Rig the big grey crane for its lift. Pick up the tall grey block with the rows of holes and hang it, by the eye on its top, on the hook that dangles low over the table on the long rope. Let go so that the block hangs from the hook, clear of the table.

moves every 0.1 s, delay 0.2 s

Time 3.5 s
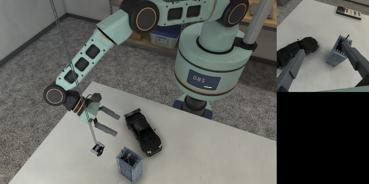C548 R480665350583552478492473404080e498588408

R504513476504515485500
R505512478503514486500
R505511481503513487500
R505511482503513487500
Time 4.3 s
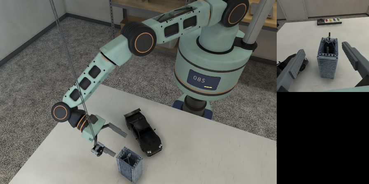C548 R483674336585529457458488410080e498607408

R504505493503509492500
R503505494502508492500
R503504495502506494500
R504503496501505495500
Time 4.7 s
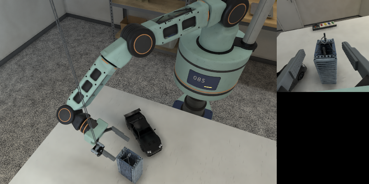C548 R484676334583522449449496414080e497609410

R503502497501504496500
hold
R500501499
hold
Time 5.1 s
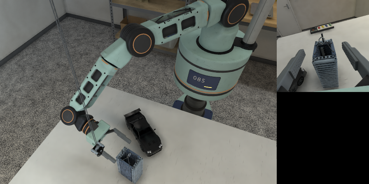C548 R485677332582519445444500417080e497609411

hold
hold
R503503498
R506506496500501500500
R511511493
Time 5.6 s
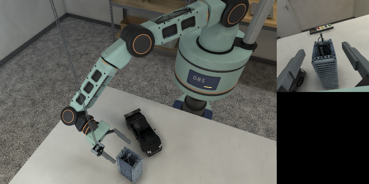C548 R485677332581519445444500417080e497610411

R514514491
R516516490
R517517490
R515515491
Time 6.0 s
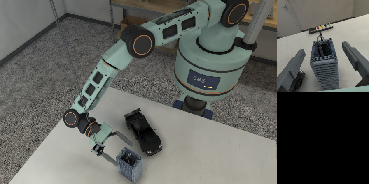C548 R488680330581519444443500418080e498611409

R512512493
R508508495
R506506497
R503503498
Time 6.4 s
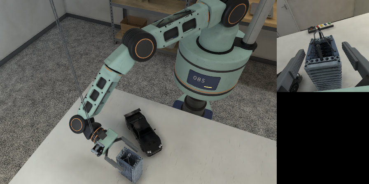C548 R493685327581518444443500418080e499613408

hold
hold
hold
R500500500500500500467
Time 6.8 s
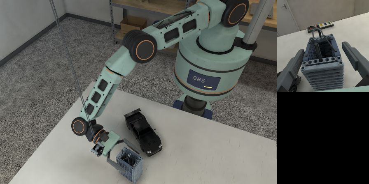C548 R494686327581519444443500418080e499614407

hold
hold
hold
hold
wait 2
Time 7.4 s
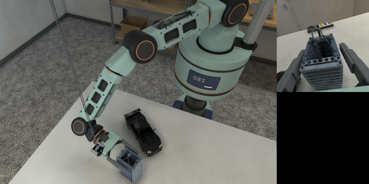C548 R494686327581518444443500418055e499614407

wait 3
R501498500
hold
R501496501
R500494501
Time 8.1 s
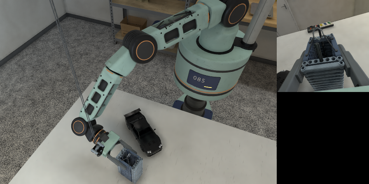C548 R494686327581519444443500418055e499614407

R500492501
R499491500
R499489499500502500500
R498488498500504500500
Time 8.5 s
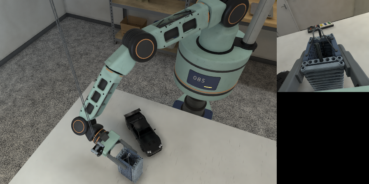C548 R494685327581519444443500418055e499612407

R497487497500507499500
R496487496500509499500
R495486495500511500500
R494487495500513500500
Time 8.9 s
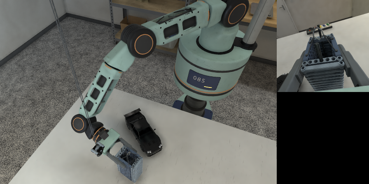C548 R493681326578519441439500420055e497606409

R493487495500515500500
R492487494500516500500
R491487493500518500500
R489487492500519500500
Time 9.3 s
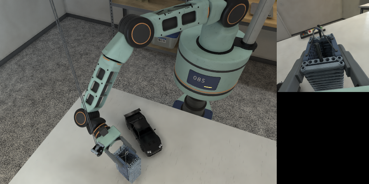C548 R491678324569518430429500430055e495598414

R489488492500521500500
R488489492500522500500
R487489492500523500500
R486489492500523500500
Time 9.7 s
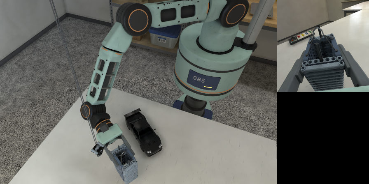C548 R488674321553518417416500446055e493590420

R484490492500523500500
R485491492500524500500
R485491493500524500500
R486491494500525500500e494498525
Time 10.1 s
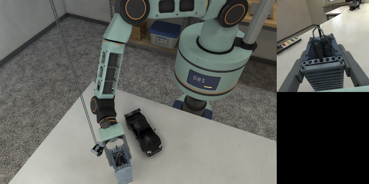C548 R483671319530518406405500470055e492585426

R486491495500524500500
R486491496500524499500
R487491496500523499500
R487492496500523499500
